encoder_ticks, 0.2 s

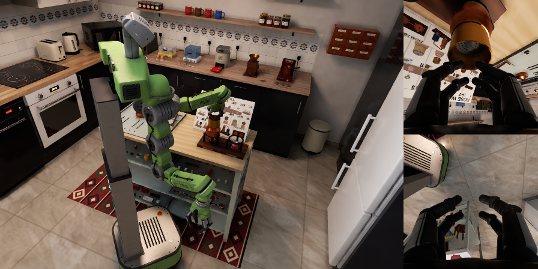R joints 71 -2 -5 124 106 157 103, 151 -499 71, -9 -4 -100, 43 -90 0, 31, tips 18 -24 147, 18 23 146, -18 24 147, -18 -24 146. L joints -20 7 69 35 88 146 117, 560 143 244, 11 51 -85, -98 21 0, 19, tips 19 15 146, 18 -21 146, -18 -10 146, -18 10 145. Torso joints 810. Base. Camera -207 -1132 1109, 39 72 -58, 90 -44 6
2851,2028,1988,3459,3251,3830,3224,31,18,-24,147,18,23,146,-18,24,147,-18,-24,146,1815,2128,2828,2444,3050,3713,3384,19,19,15,146,18,-21,146,-18,-10,146,-18,10,145,810,0,0,2048

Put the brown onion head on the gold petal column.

2852,2026,1989,3462,3250,3831,3222,31,18,-23,147,18,23,146,-18,24,147,-18,-24,146,1855,2089,2931,2424,3014,3756,3291,41,19,28,146,18,-33,146,-18,-28,147,-18,28,146,810,0,0,2048
